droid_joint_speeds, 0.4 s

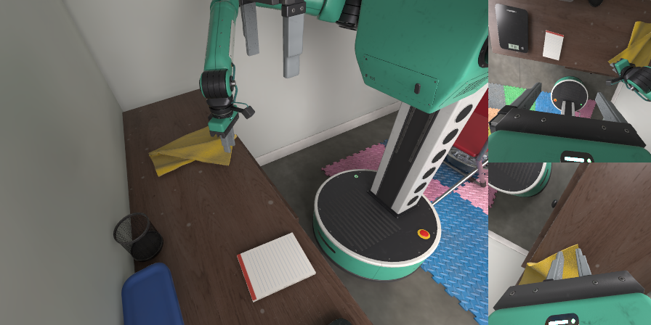R joints 111 28 -127 97 -76 61 104, 642 -154 875, 1 0 -100, 71 71 1, 25. L joints 130 25 -104 87 123 -96 59, 612 97 1214, 1 1 -100, 0 -100 -1, 110. Torso joints 589. Camera 782 423 1342, -22 -70 -68, -91 40 -12

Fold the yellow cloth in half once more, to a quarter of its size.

[-0.20, -0.01, -0.03, -0.21, -0.07, -0.09, -0.23, 0.77, 0.00, 0.00, 0.00, 0.00, 0.00, 0.00, 0.00, 0.00, 0.000]
